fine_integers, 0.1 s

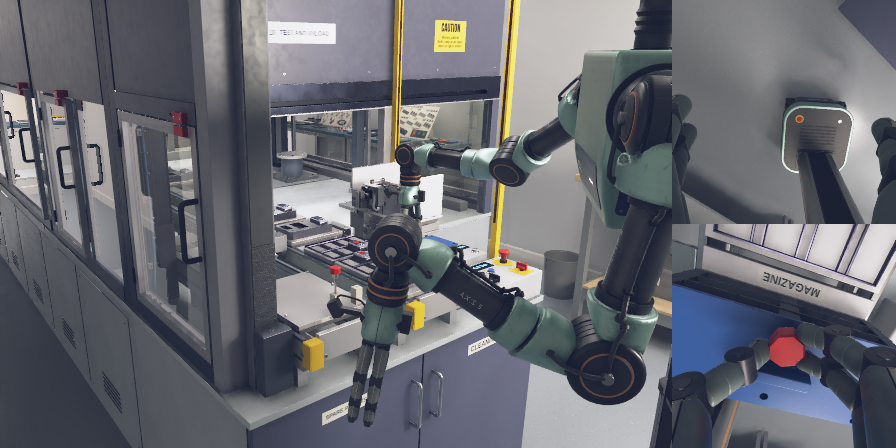R 494 -621 287, -1 0 -100, -28 -96 0, 17, tips 0 -17 145, 12 17 146, -12 16 146. L 428 230 310, 13 1 -99, 2 -100 0, 126, tips 0 75 145, 12 -74 147, -12 -74 147. Base. Camera 278 989 798, 25 -92 -29, -97 -26 0
49431,-62149,28687,31084,-4494,-106,1650,0,-1719,14486,1151,1690,14607,-1152,1592,14624,42814,23002,30997,-31297,-242,-2038,12610,0,7514,14544,1152,-7409,14653,-1151,-7409,14653,0,0,0

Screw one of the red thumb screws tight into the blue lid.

49451,-62105,28604,29849,-9828,-129,189,0,-339,13910,1151,435,14146,-1151,508,14238,42832,22998,30986,-31303,-243,-2053,12610,0,7515,14544,1152,-7410,14652,-1152,-7410,14652,-1,-5,1
